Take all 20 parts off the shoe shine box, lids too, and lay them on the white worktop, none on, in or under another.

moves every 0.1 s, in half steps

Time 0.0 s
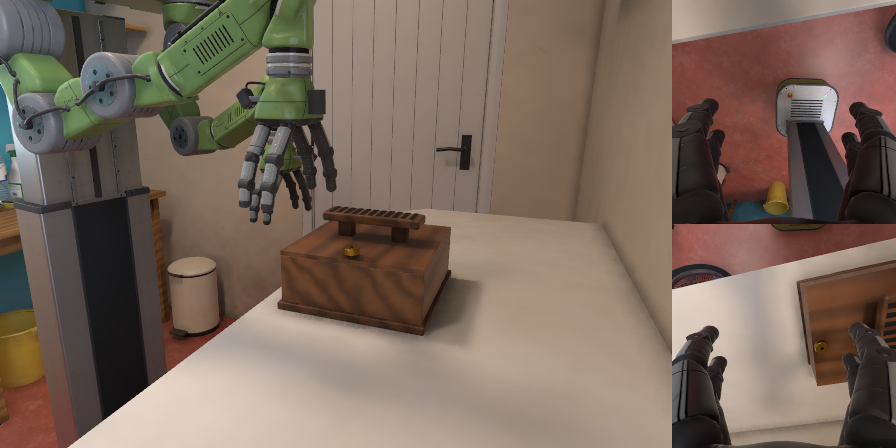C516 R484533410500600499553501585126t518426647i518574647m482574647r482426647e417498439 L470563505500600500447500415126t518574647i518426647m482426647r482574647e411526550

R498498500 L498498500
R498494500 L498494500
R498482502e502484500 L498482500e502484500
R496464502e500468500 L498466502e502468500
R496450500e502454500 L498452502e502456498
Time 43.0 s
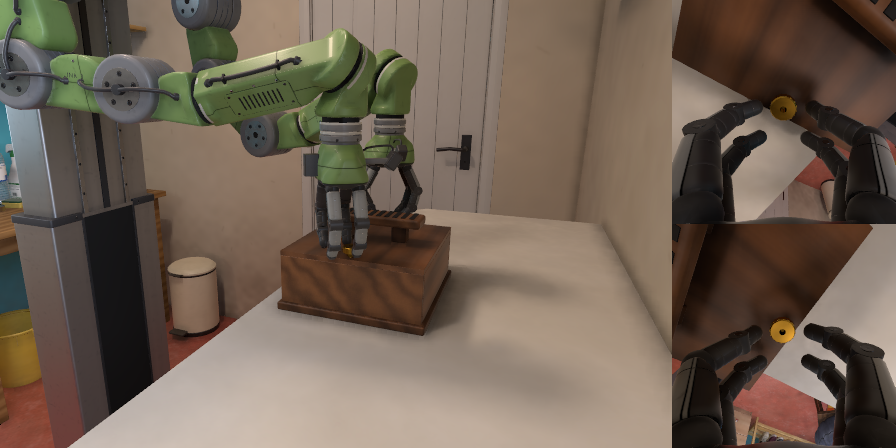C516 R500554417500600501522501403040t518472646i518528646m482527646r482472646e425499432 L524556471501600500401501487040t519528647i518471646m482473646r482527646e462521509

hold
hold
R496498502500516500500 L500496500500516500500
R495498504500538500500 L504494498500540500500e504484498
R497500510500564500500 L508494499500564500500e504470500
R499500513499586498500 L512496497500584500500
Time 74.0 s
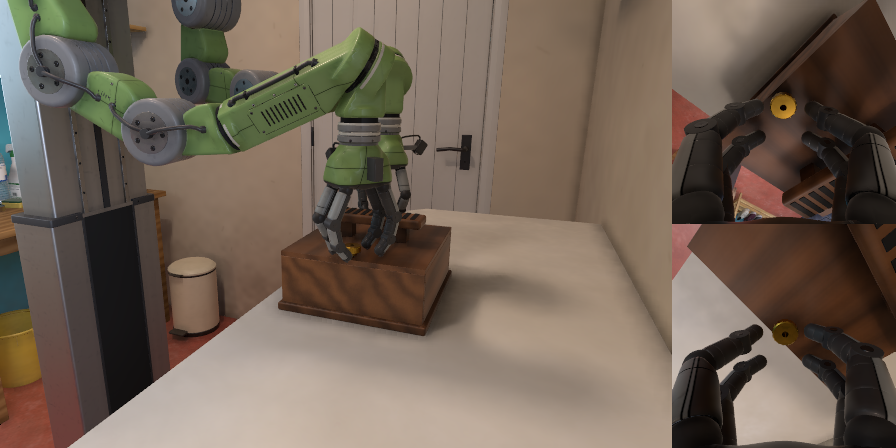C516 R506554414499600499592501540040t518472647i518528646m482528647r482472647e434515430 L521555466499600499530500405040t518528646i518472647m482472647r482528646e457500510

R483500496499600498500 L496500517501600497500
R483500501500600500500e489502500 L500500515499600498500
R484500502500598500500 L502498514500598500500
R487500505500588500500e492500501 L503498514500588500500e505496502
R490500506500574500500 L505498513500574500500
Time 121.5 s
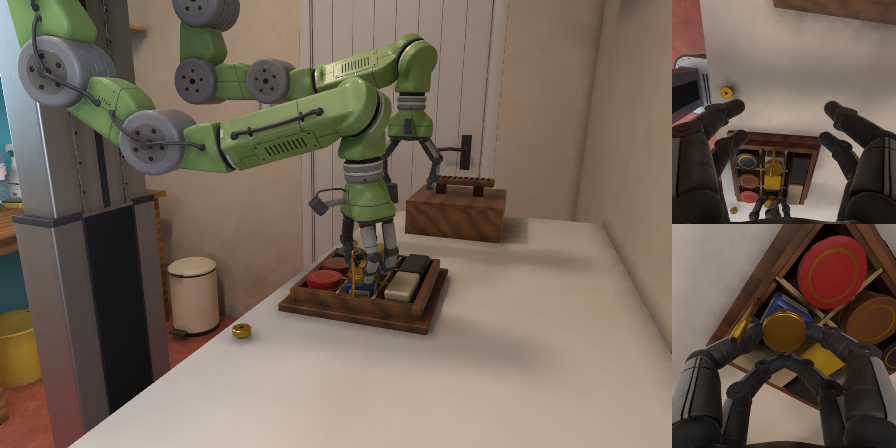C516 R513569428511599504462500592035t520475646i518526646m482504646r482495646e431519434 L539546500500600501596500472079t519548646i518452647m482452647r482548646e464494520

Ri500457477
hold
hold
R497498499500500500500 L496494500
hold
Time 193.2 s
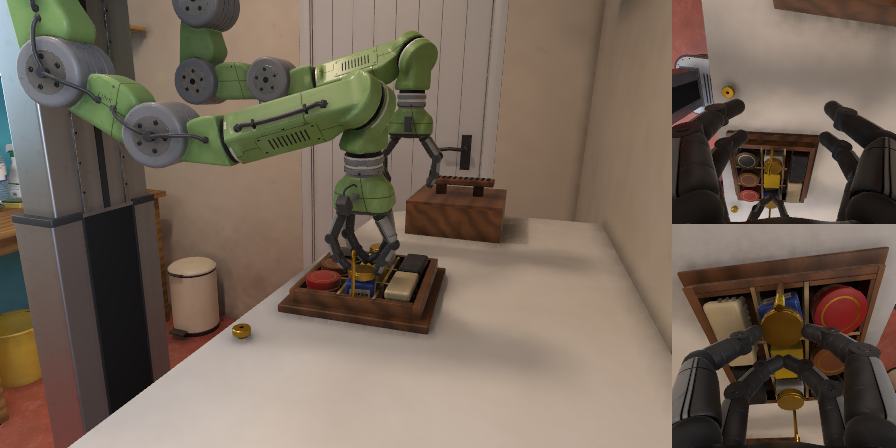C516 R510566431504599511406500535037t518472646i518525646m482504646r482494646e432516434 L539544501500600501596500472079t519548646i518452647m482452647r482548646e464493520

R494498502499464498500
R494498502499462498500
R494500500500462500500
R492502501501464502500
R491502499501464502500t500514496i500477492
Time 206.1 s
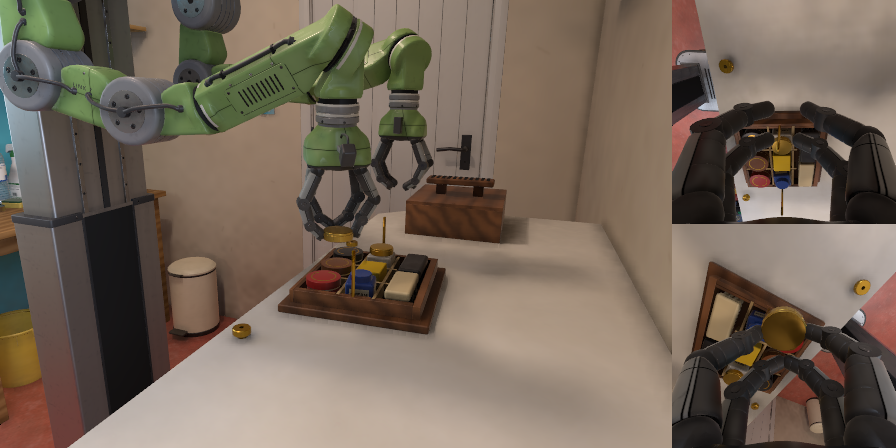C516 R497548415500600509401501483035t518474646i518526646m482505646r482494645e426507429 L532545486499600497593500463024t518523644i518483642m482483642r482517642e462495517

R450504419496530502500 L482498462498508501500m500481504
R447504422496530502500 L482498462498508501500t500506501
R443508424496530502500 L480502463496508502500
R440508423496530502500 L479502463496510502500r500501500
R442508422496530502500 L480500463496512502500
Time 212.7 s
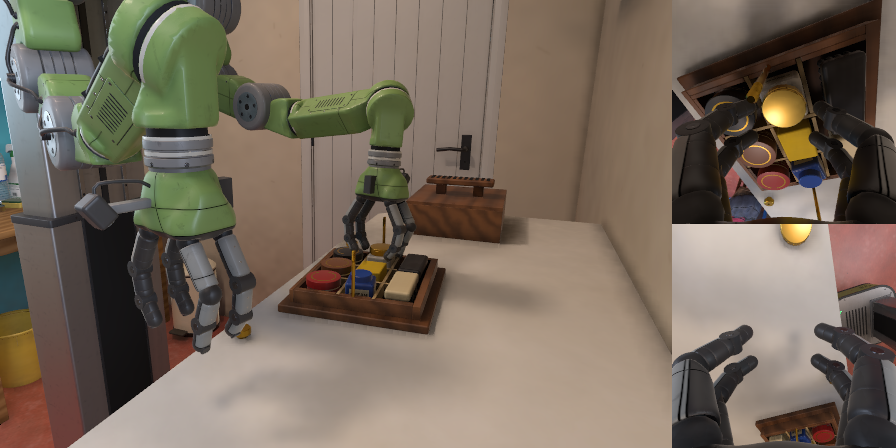C516 R465553357501600499420501560061t519462646i518538647m482537647r482462646e415513412 L518569456493599492578501438057t518537647i518464647m482464646r482536646e460507507

R559472571502472499500
R559478571502474499500e522476521 Le502502499
R564484571502476499500
R564490567500480500500
R557496559500482500500
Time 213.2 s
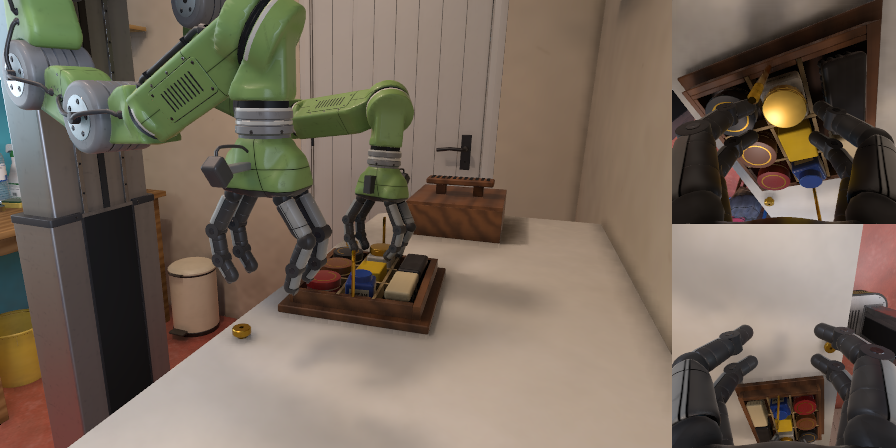C516 R481548375500600499408501540061t519462646i518538647m482537647r482462646e421508418 L518569456493599492578501438057t518537647i518464647m482464646r482536646e460507507

R547496552502484499500
R534496540502488499500
R524496527499492498500
R510498513
hold
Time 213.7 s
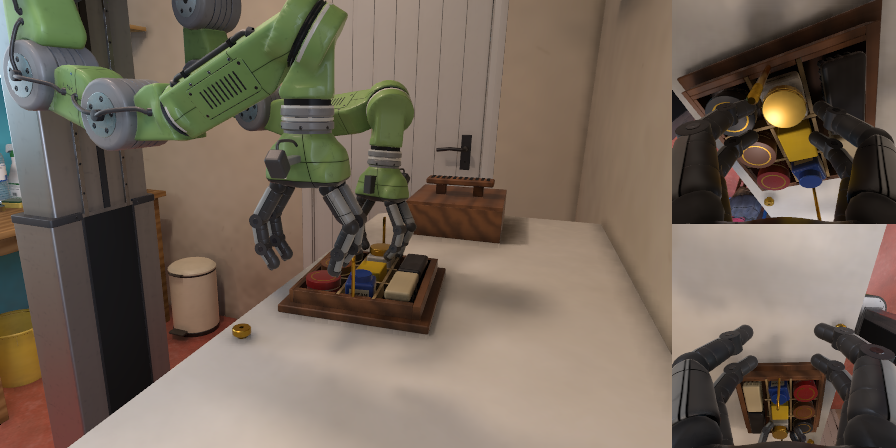C516 R490548384500600499405501531061t519462646i518538647m482537647r482462646e425508420 L518569456493599492578501438057t518537647i518464647m482464646r482536646e460507507

hold
hold
hold
R499496503
R499494503
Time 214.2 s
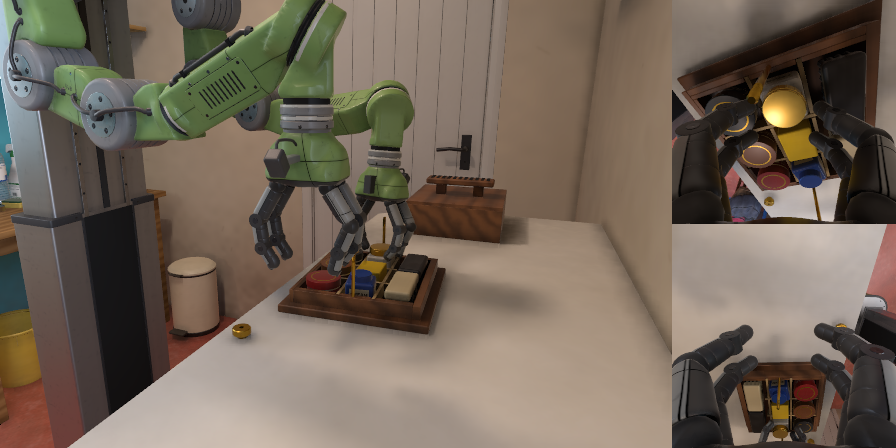C516 R490548384501600500405501531061t519462646i518538647m482537647r482462646e425508420 L518569456493599492578501438057t518537647i518464647m482464646r482536646e460507507

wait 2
Lt500499500i500501500m500501500r500499500
Lt500495500i500505500m500505500r500495500
R499498503 Lt500495500
Lt500495500i500505500m500505500r500495500
Lt500495500i500505500m500505500r500495500
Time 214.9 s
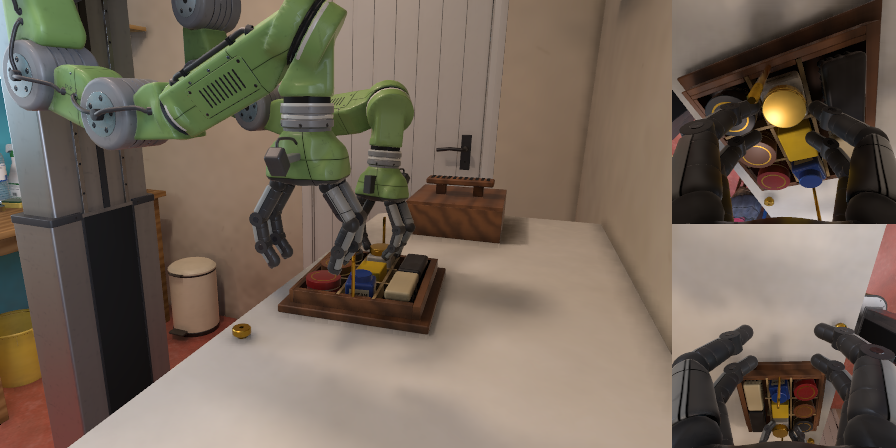C516 R490548384501600500405501531061t519462646i518538647m482537647r482462646e425508420 L518569456493599492578501438047t518532647i518468647m482468647r482532647e460507507

Lt500495500i500505500m500505500r500495500
Lt500495500i500505500m500505500r500495500
Lt500498500i500505500m500505500r500495500
Lt500500499i500500499m500505500r500495500
Lm500505500r500495500
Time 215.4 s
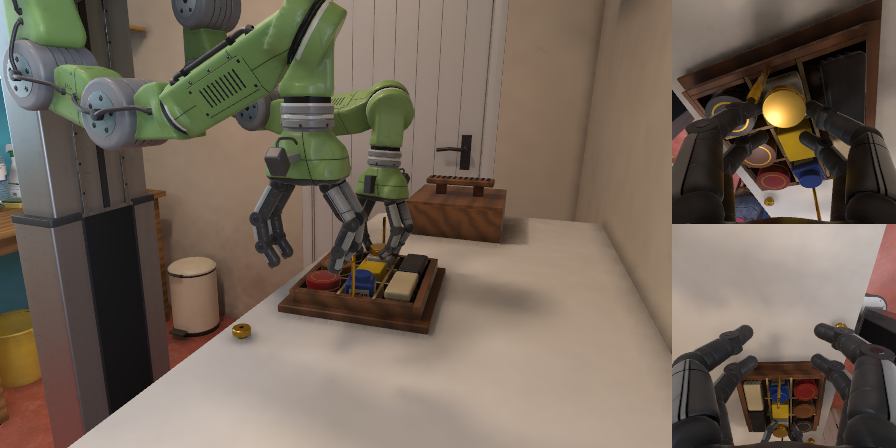C516 R490548384501600500405501531061t519462646i518538647m482537647r482462646e425508420 L518569456493599492578501438039t518528647i518472647m482475646r482525647e460507507

Lm500505500r500495500
Lm500505500r500495500
Lt500501500i500499500m500505500r500495500
Lm500505500r500495500
Lm500505500r500495500
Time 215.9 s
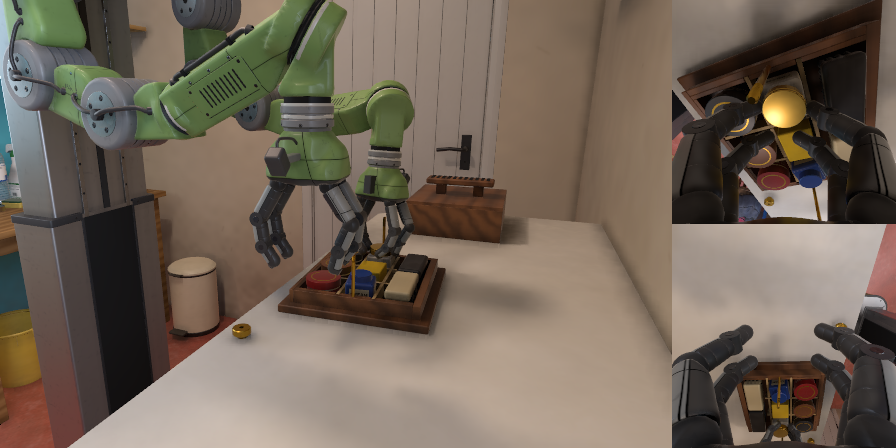C516 R490548384501600500405501531061t519462646i518538647m482537647r482462646e425508420 L518569456493599492578501438042t518529646i518471646m482483647r482517647e460507507

Lm500505500r500495500
Lm500505500r500495500
Lm500505500r500495500
Lm500505500r500495500
Lm500505500r500495500
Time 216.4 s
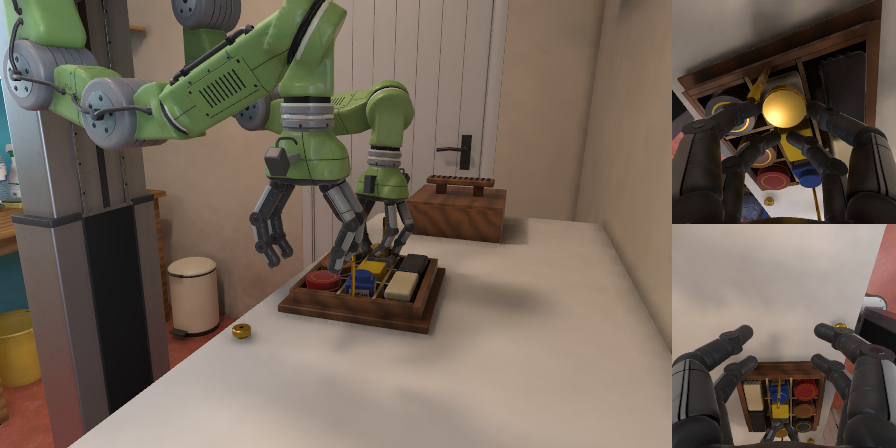C516 R490548384501600500405501531061t519462646i518538647m482537647r482462646e425508420 L518569456493599492578501438042t518529646i518471646m482490647r482510647e460507507

Lm500505500r500495500
Lt500490498i500514497m500513494r500487494
Lt500500501i500500501m500501500r500499500
Lt500495499i500507499m500509496r500491496
Lt500479493i500529489m500529482r500471482
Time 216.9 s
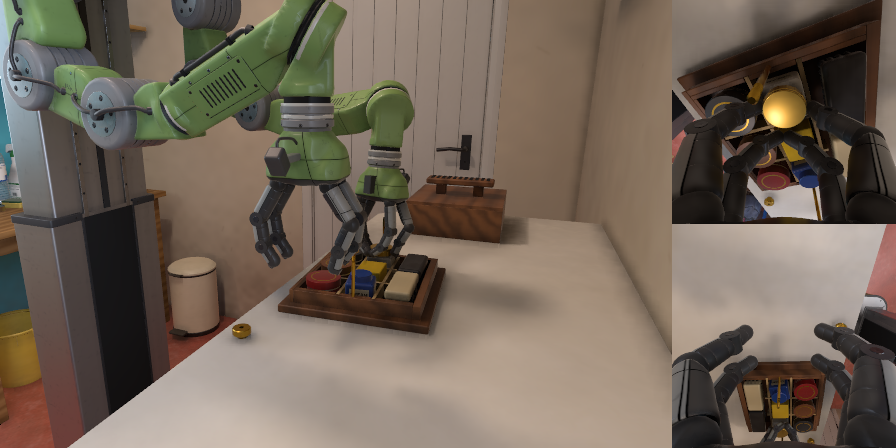C516 R490548384501600500405501531061t519462646i518538647m482537647r482462646e425508420 L518569456493599492578501438039t518528647i518472646m482494647r482506647e460507507

Lt500466484i500547475m500544464r500456464
Lt500463480i500551468m500547457r500453457
Lt500464481m500547458r500453458
Lt500471487i500546475m500542467r500458467
Lt500478492i500539482m500535476r500465476
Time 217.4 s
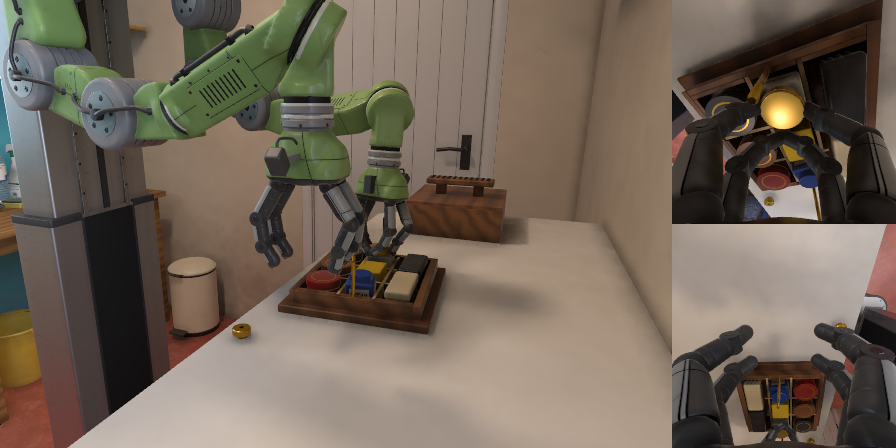C516 R490548384501600500405501531061t519462646i518538647m482537647r482462646e425508420 L518569456493599492578501438034t518523645i518473647m482496646r482505646e460507507

Lt500485496i500531488m500528484r500472484
Lt500486496i500529489m500526485r500473485
hold
hold
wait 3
L498500501
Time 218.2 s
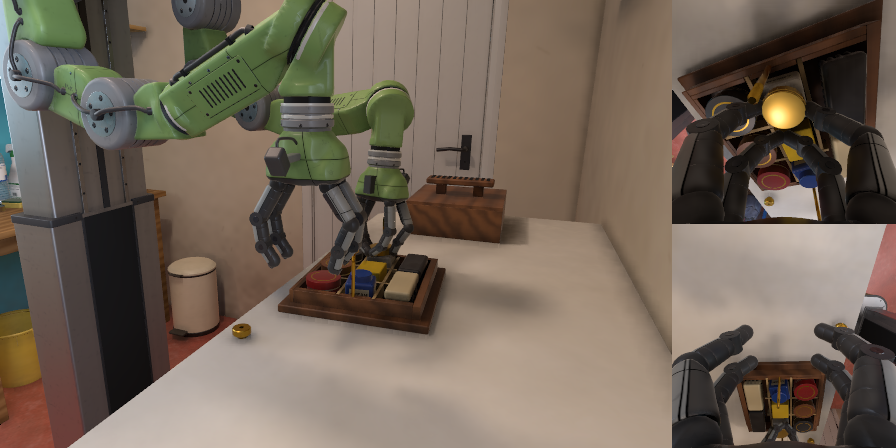C516 R490548384501600500405501531061t519462646i518538647m482537647r482462646e425508420 L518569456493599492578501438035t518525646i518473646m482495646r482505647e460507507

L500500500500494500500
L500500500500486500500
L500500500500482500500
L500500500500482500500
L500500500499484498500
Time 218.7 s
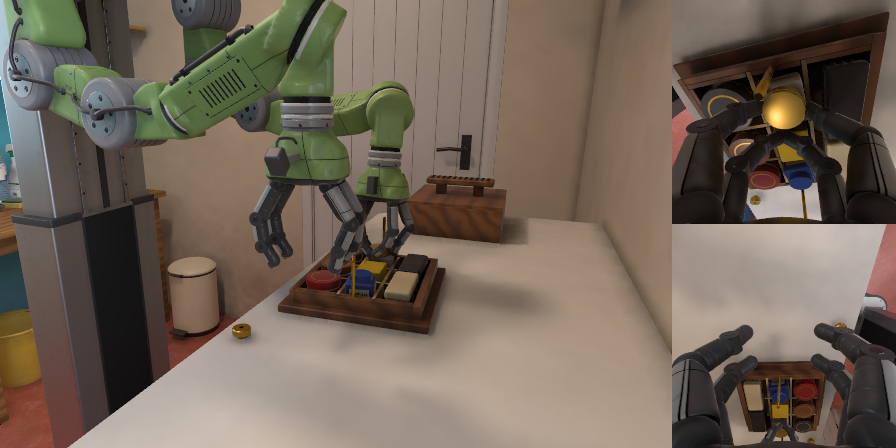C516 R490547384501600500405501531061t519462646i518538647m482537647r482462646e425508420 L519569455494599492586501449035t518525646i518474646m482495646r482505647e460508507

L501500502499484498500
L501500502500482500500t501479492i500533486m500532479r500468479
L503500501500482500500t501475490i499537482m500536474r500464474
L503500501499482498500t501471488i499542478m500540470r500460469
L503500501499482498500t500468485i499547473m500543464r500456464
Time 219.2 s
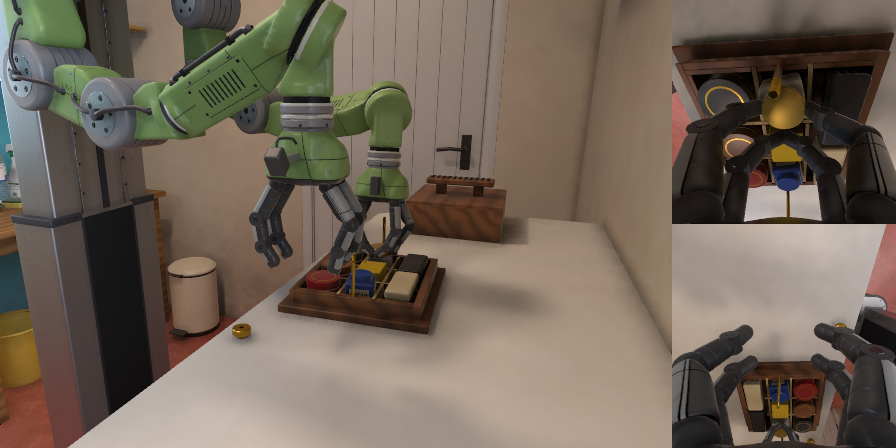C516 R490547384501600500405501531061t519462646i518538647m482537647r482462646e425508420 L519569455495599491592501461035t518525646i518474646m482496646r482505646e459509507

L503498501499482498500t500465483i499550469m500546459r500454459
L503498501499482498500t501464481i499552466m500547456r500452456
L503498501499482498500
L503498501499482498500i499552467
L504498500499482498500
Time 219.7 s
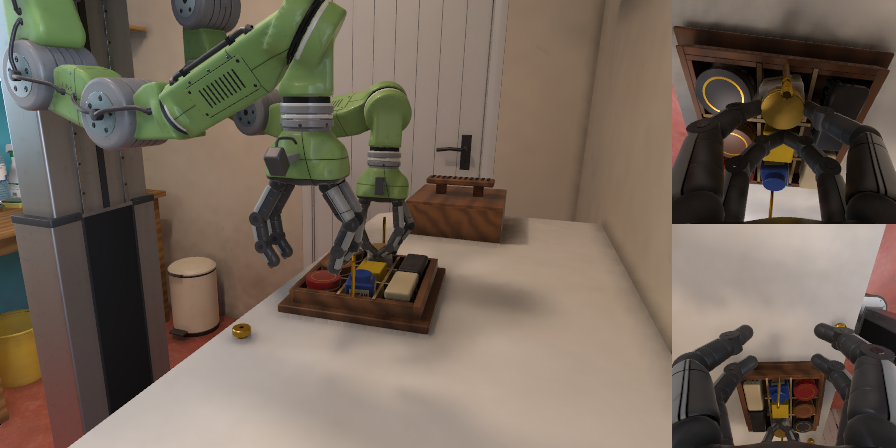C516 R490547384501600500405501531061t519462646i518538647m482537647r482462646e425508420 L519569455497600491598501478034t519523645i518474646m482496646r482504646e459510507

L502498499499482498500
L503498501499482498500
L503498501499484498500
L503498501499484498500
L501498502499482498500
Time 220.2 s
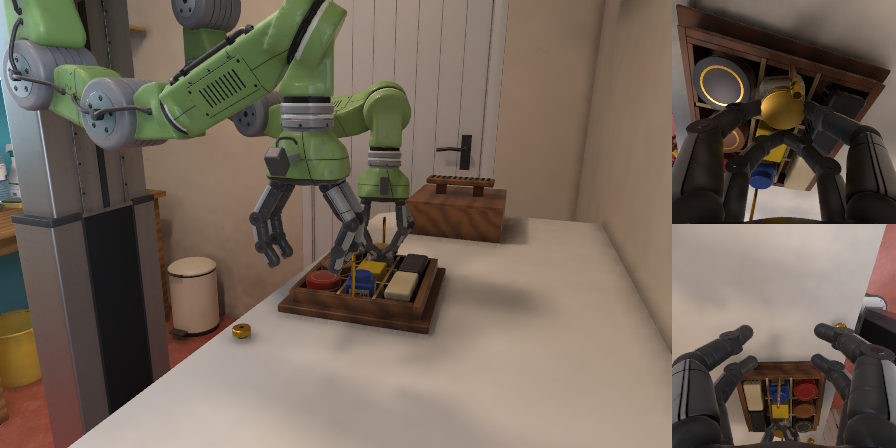C516 R490547384501600500405501531061t519462646i518538647m482537647r482462646e425508420 L520569455498600490600501493033t519523645i518474646m482496646r482504646e459510507

L501498502499482498500
L503498501499482498500
L503500501500482500500
L500500500500482500500
L499500503500484500500
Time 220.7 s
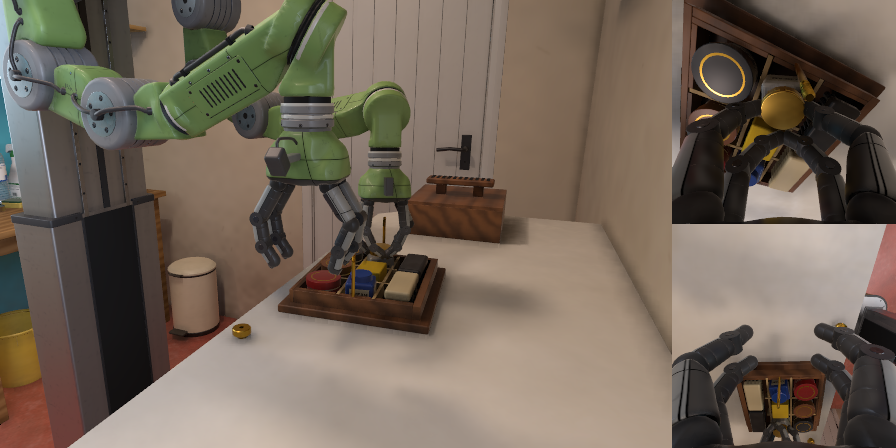C516 R490548384501600500405501531061t519462646i518538647m482537647r482462646e425508420 L521569455500600490600501510033t519523645i518474646m482496646r482504646e459511507

L499500503499484498500
L501500502499482498500
L501500502500484500500
L501500502500490500500
hold
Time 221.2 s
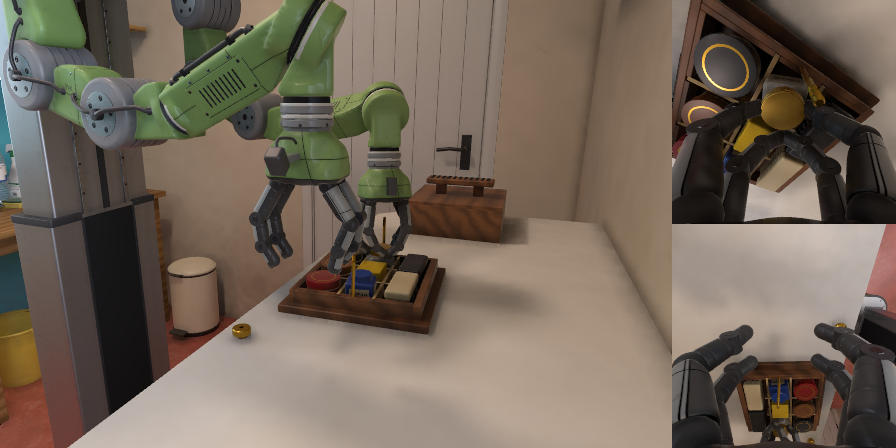C516 R490547384501600500405501531061t519462646i518538647m482537647r482462646e425508420 L521569455501600490598501521033t519523645i518474646m482496646r482504646e458512507

hold
hold
hold
hold
hold
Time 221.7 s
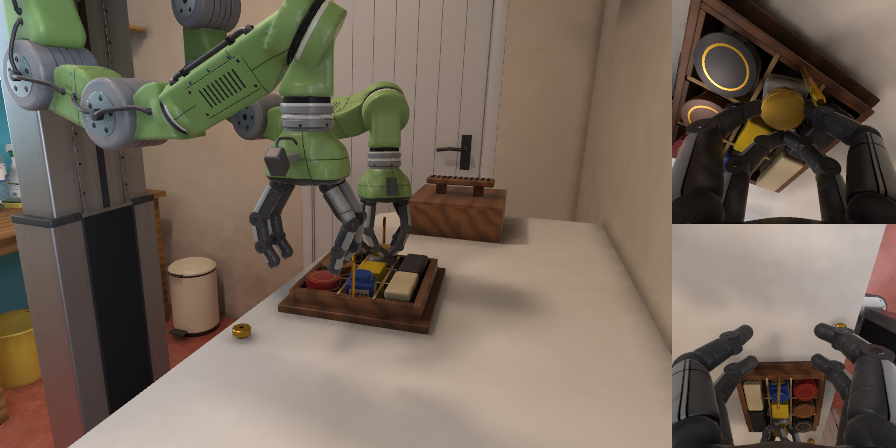C516 R490548384501600500405501531061t519462646i518538647m482537647r482462646e425508420 L521569455501600490598501521033t519523645i518474646m482496646r482504646e458512507

hold
hold
hold
hold
hold
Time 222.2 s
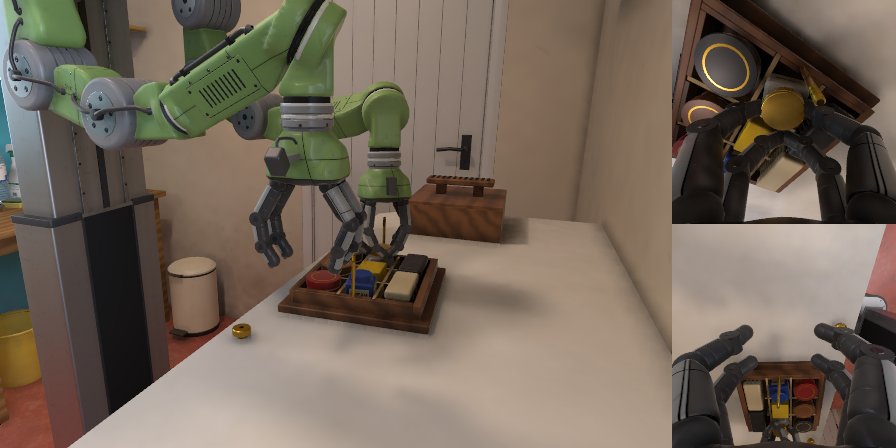C516 R490547384501600500405501531061t519462646i518538647m482537647r482462646e425508420 L521569455501600490598501521033t519523645i518474646m482496646r482504646e458512507

hold
hold
hold
Lt499466482i501552466
Li501552466
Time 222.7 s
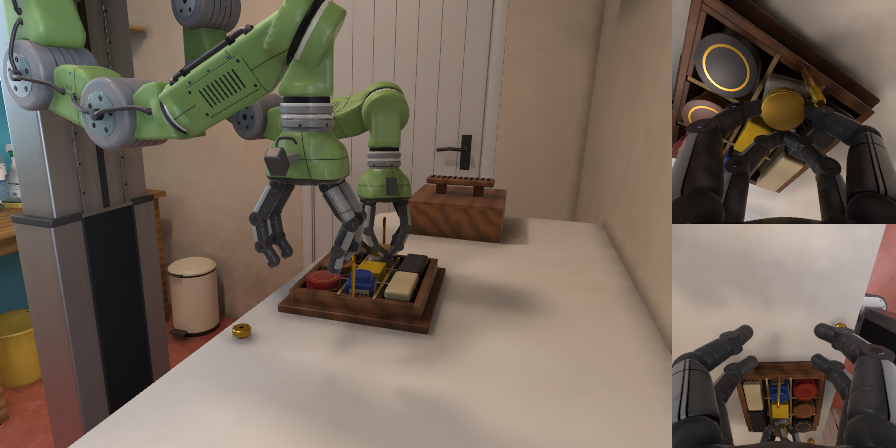C516 R490547384501600500405501531061t519462646i518538647m482537647r482462646e425508420 L521569455501600490598501522033t519524645i518474646m482496646r482504646e458512507

Li501551466
Li501552466
Li501552466
Li501551466
Li501552466
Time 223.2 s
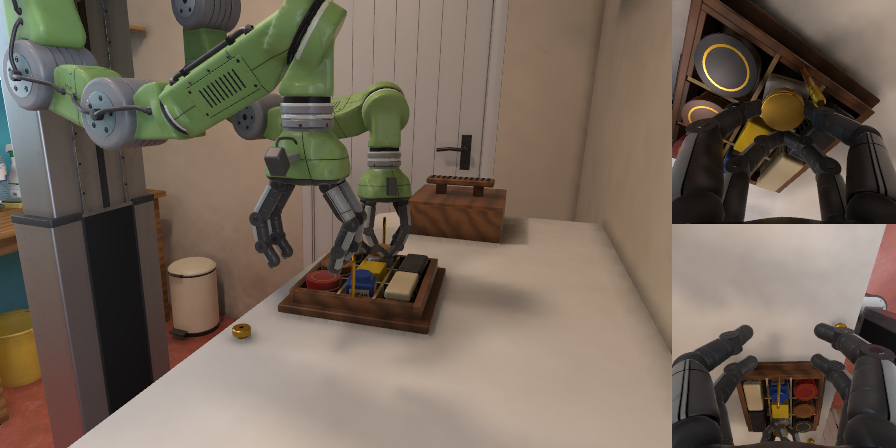C516 R490547384501600500405501531061t519462646i518538647m482537647r482462646e425508420 L521569455501600490598501521033t518524645i518474646m482496646r482504646e458512507

Li501552466
Li501552466
Li501552466
Li501552466
Li501552466
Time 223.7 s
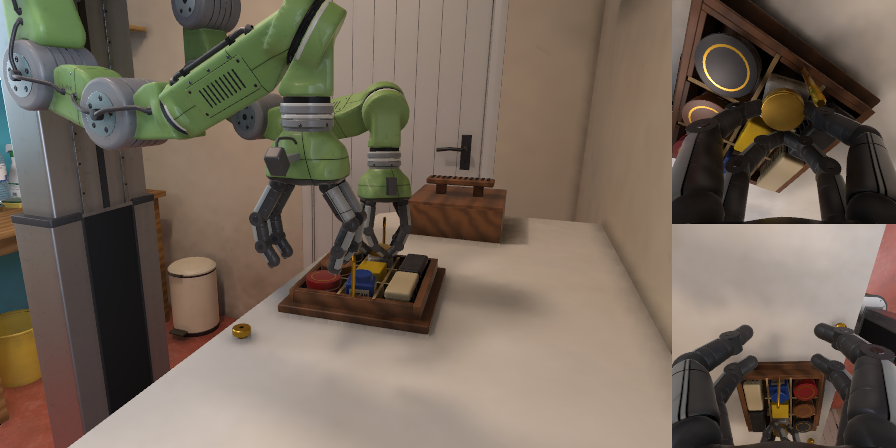C516 R490547384501600500405501531061t519462646i518538647m482537647r482462646e425508420 L521569455501600490598501521033t518524645i518474646m482496646r482504646e458512507

Li501552466
Li501552466
Li501552466
Li501552466
Li501552466
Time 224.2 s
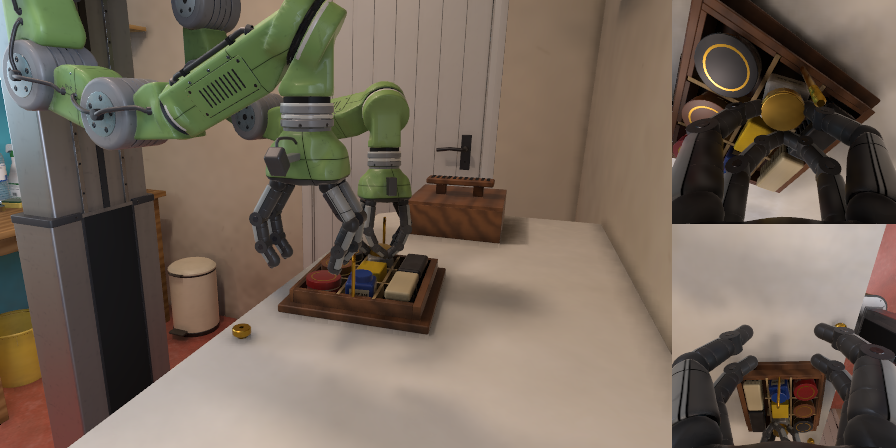C516 R490547384501600500405501531061t519462646i518538647m482537647r482462646e425508420 L521569455501600490598501521033t518524645i518474646m482496646r482504646e458512507

Li501552466
Li501552466
Li501552466
Li501552466
Li501552466
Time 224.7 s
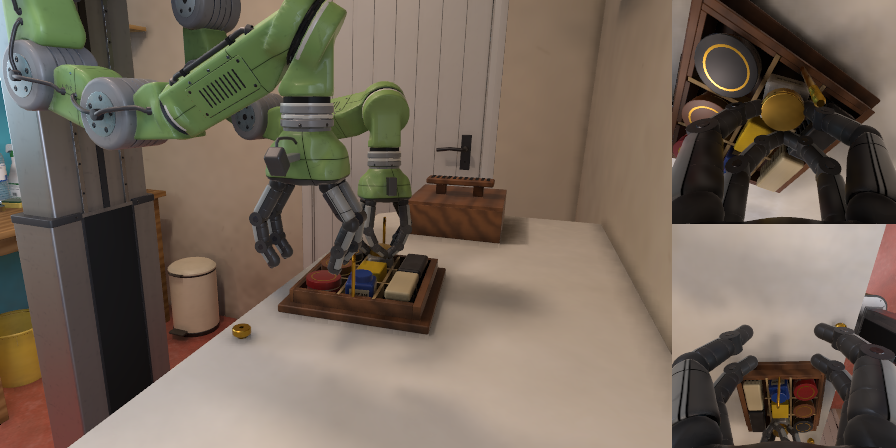C516 R490547384501600500405501531061t519462646i518538647m482537647r482462646e425508420 L521569455501600490598501521033t518524645i518474646m482496646r482504646e458512507

Li501552466
Lt500466483i501552466
Li501552466
Li501552466
Li501552466
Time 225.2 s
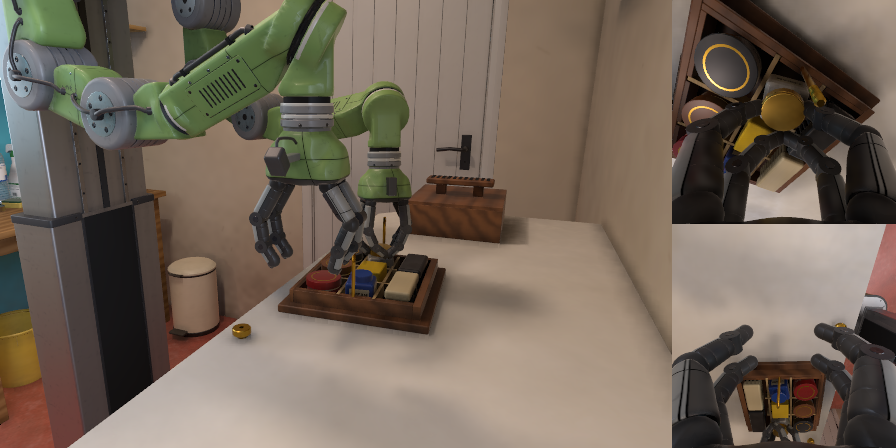C516 R490547384501600500405501531061t519462646i518538647m482537647r482462646e425508420 L521569455501600490598501521033t518524645i518474646m482496646r482504646e458512507

Li501552466
Li501552466
Lt500467484i501550468m500546459r500454459
Lt500483494i501528489m500526484r500474484
Lt500501500i500501500m500501500r500499500
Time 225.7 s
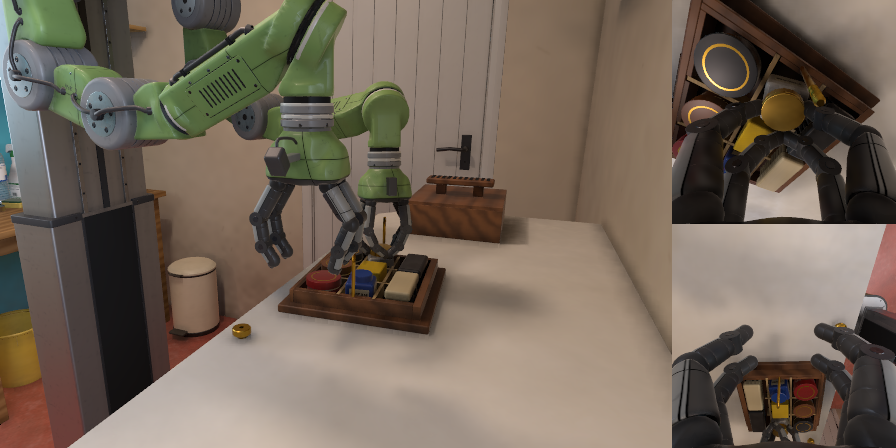C516 R490547384501600500405501531061t519462646i518538647m482537647r482462646e425508420 L521569455501600490598501521034t518524646i518474646m482495646r482505647e458512507

Li500499500m500499500r500501500
Lt500501500i500499500m500499500r500501500
Lt500501500i500499500m500499499r500501499
Lt500503500i500498500m500498499r500502499
Lt500511500i500491500m500487499r500512499
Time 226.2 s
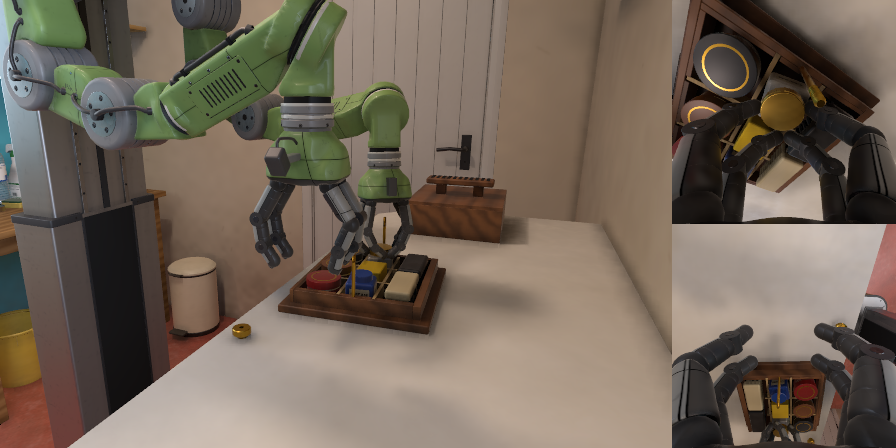C516 R490548384501600500405501531061t519462646i518538647m482537647r482462646e425508420 L521569455502600490598501522042t518528646i518470646m482492646r482508646e458512507

Lt500518500i500484500m500477500r500523500
Lt500512500i500488500m500476500r500525500
Lt500503500i500496500
Lt500497501i500503500m500492500r500508500
Lt500495501i500505500
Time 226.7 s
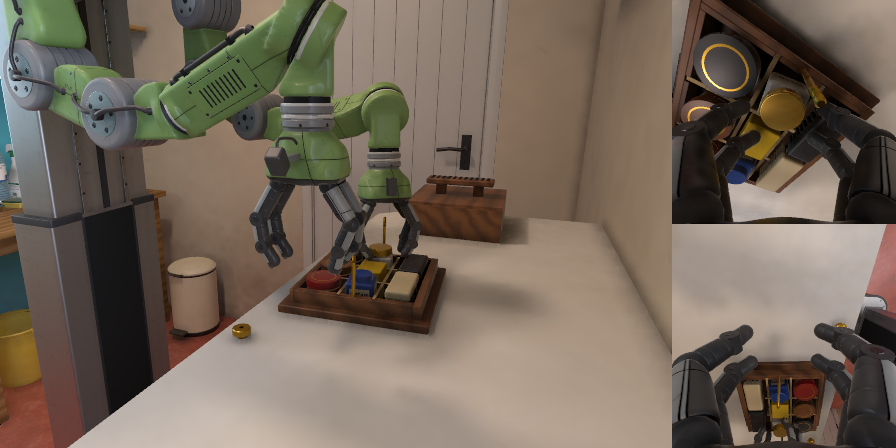C516 R490547384501600500405501531061t519462646i518538647m482537647r482462646e425508420 L521569455502599490598501522064t518540646i518459646m482466646r482534646e458512507

Lt500495500i500505500
Lt500496500i500505500
hold
hold
hold
hold
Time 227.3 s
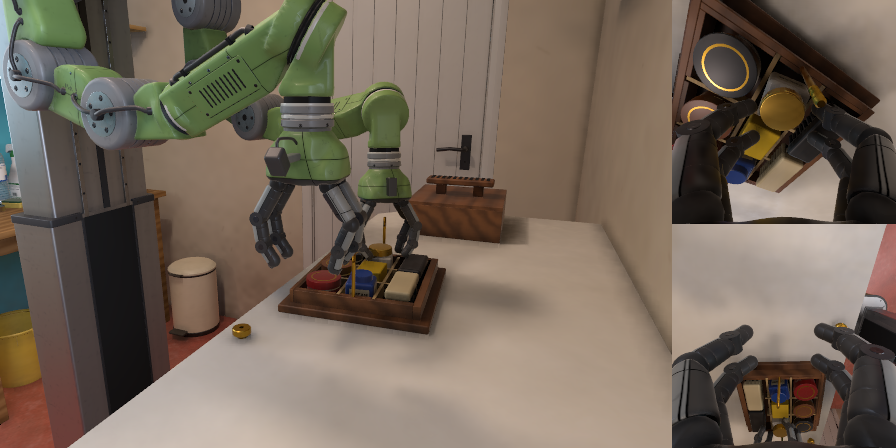C516 R490548384501600500405501531061t519462646i518538647m482537647r482462646e425508420 L521569455502599490598501522054t518535647i518465646m482466646r482534647e458512507

L496498502500506500500
L494498502500516500500
L492498501500526500500
L492498501500536500500
L492498501500542500500
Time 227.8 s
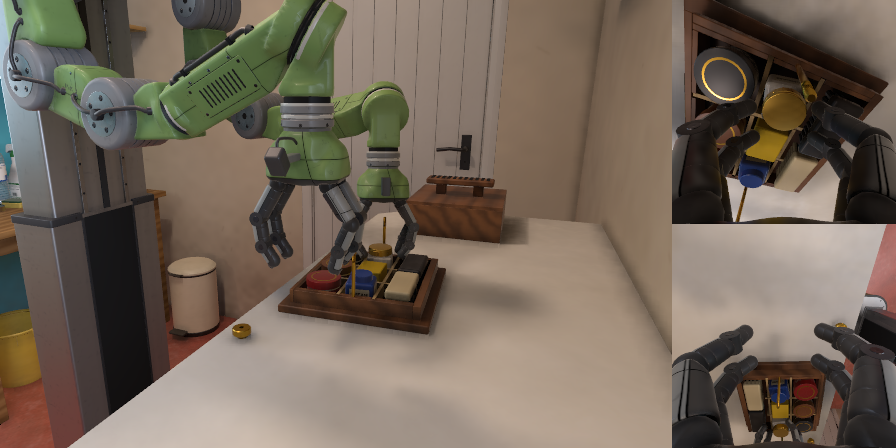C516 R490548384501600500405501531061t519462646i518538647m482537647r482462646e425508420 L520569455499600490600501499054t518535647i518465646m482466646r482534647e458511507

L492496501500542500500
L493496503500542500500
L493496503498542501500
L493496505498544501500
L492498506500544500500
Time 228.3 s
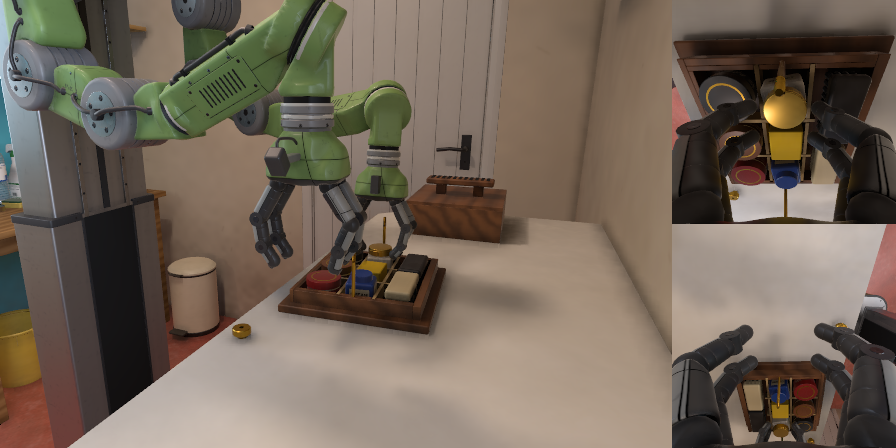C516 R490548384501600500405501531061t519462646i518538647m482537647r482462646e425508420 L519569455495599490593501464054t518535647i518465646m482466646r482534647e459510507

L493498505500542500500
L493498505500542500500
L493496505499542498500
L493498505500542500500
L494500507500542500500
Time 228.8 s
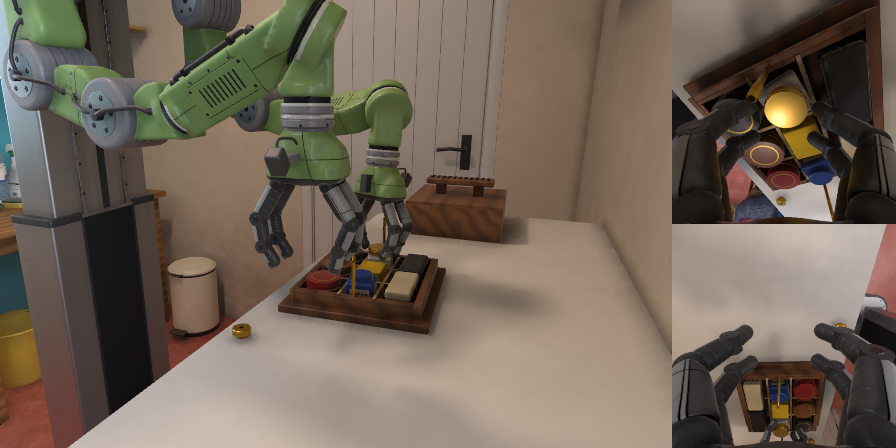C516 R490547384501600500405501531061t519462646i518538647m482537647r482462646e425508420 L517568456492599493569501428054t518535647i518465646m482466646r482534647e459508507

L496498506500544500500
L495496509500540500500
L496496506500534500500
L496500506500526500500
L497498503500520500500
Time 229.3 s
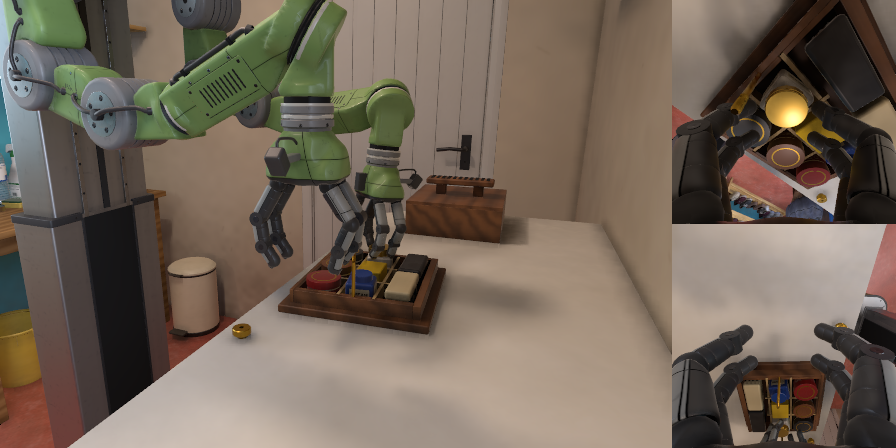C516 R490548384501600500405501531061t519462646i518538647m482537647r482462646e425508420 L517568457490599496544501410054t518535647i518465646m482466646r482534647e460506506

L497498503500512500500
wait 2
Lt500497500i500503500m500503500r500497500
Lt500495500i500505500m500505500r500495500
Lt500495500i500505500r500495500
Lt500495500i500505500m500505500r500495500
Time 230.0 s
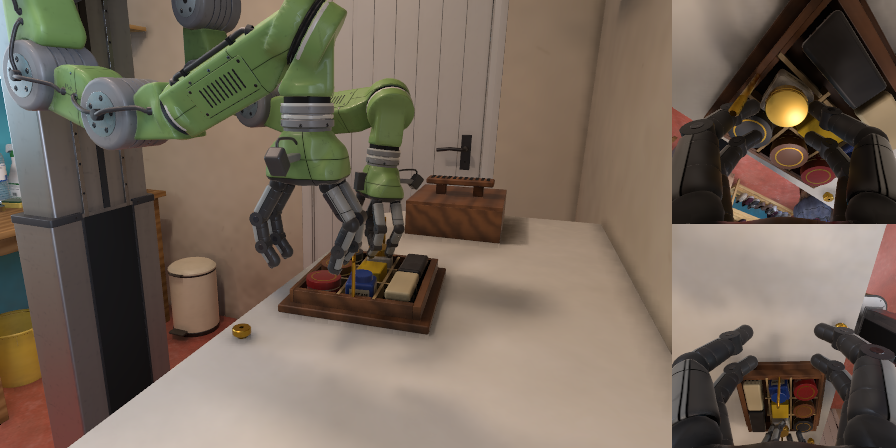C516 R490548384501600500405501531061t519462646i518538647m482537647r482462646e425508420 L517568457490599496540501408046t518531647i518469647m482469646r482531647e460505506

Lt500501500i500505500m500505500r500495500
Lt500501500i500505500m500505500r500495500
Li500505500m500505500r500495500
Li500505500m500505500r500495500
Li500499500m500505500r500495500
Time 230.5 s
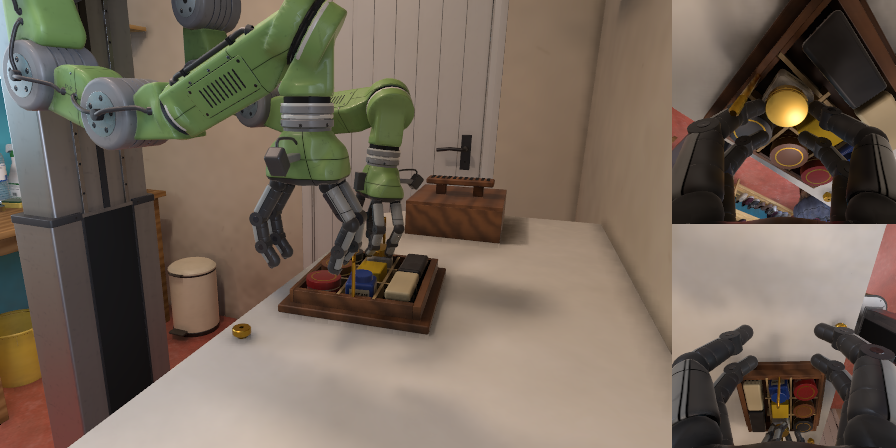C516 R490548384501600500405501531061t519462646i518538647m482537647r482462646e425508420 L517568457490599496540501408041t518532647i518474647m482476646r482524647e460505506

Li500499500m500505500r500495500
Lm500505500r500495500
Lm500505500r500495500
Lm500505500r500495500
Lm500505500r500495500
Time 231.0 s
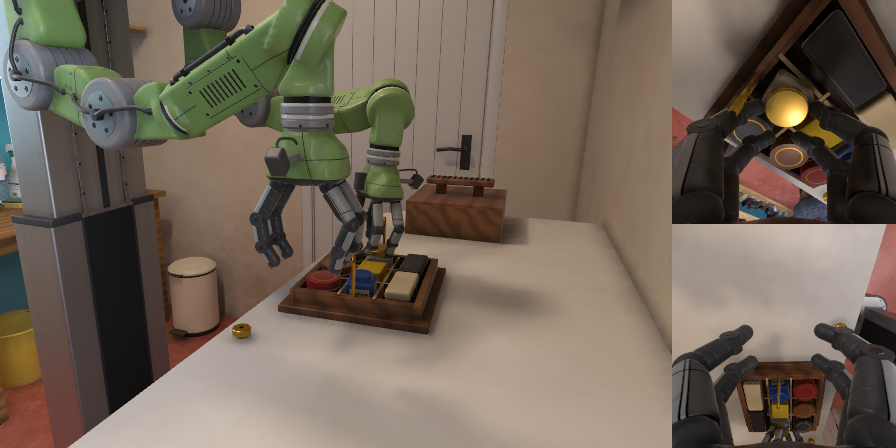C516 R490548384501600500405501531061t519462646i518538647m482537647r482462646e425508420 L517568457490599496540501408042t518532647i518473647m482484646r482516647e460505506

Lm500505500r500495500
Lm500505500r500495500
Lm500505500r500495500
Lm500505500r500495500
Lm500505500r500495500
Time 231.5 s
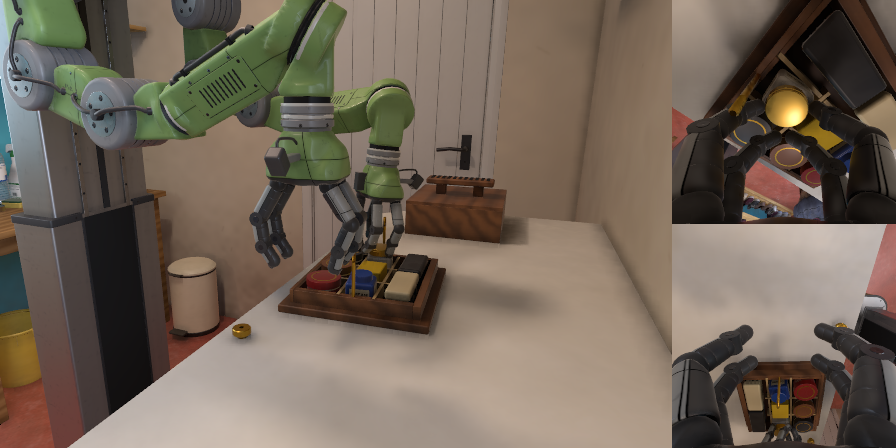C516 R490548384501600500405501531061t519462646i518538647m482537647r482462646e425508420 L517568457490599496540501408042t518532647i518473647m482491647r482509647e460505506

Li500501500m500503500r500497500
Lt500493498i500510497m500508496r500492496
L500498500500492500500t500486497i500519494m500516491r500484491
L500498500500482500500t500483495i500524491m500521487r500479487
L501496497499472498500i500523492m500520489
